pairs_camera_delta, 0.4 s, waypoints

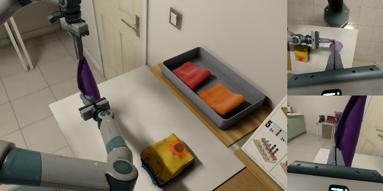R -296 4 1237, -55 -39 74, 83 -40 39, 3. L -283 -174 1119, -1 77 64, -72 -45 52, 3. Base. Camera 1115, 0 -69 -73

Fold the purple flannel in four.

R: position x=+15 y=+15 z=-21 rotation rx=-10.2 ry=+5.0 rz=-4.6 grip=-3 | L: position x=-10 y=+0 z=+11 rotation rx=-6.2 ry=-9.0 rz=-7.8 grip=-3 | base forward=+0 left=+0 turn_left=+0.0
